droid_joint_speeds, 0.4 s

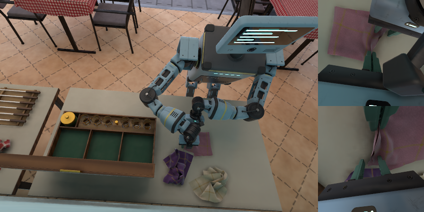R joints 97 41 -73 100 72 -89 -124, 535 -199 15, 7 6 -100, 0 100 6, 38. L joints 104 -15 -90 84 48 -97 97, 448 -171 41, 45 0 -89, 0 -100 0, 2. Torso joints 370. Base. Camera 847 -415 1022, -50 3 -86, -5 100 6

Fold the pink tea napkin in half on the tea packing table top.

[0.00, 0.00, 0.00, 0.01, 0.00, 0.00, 0.01, 0.68, 0.00, 0.00, 0.00, 0.00, 0.00, 0.00, 0.00, 1.00, 0.000, 0.000, 0.000, 0.000]
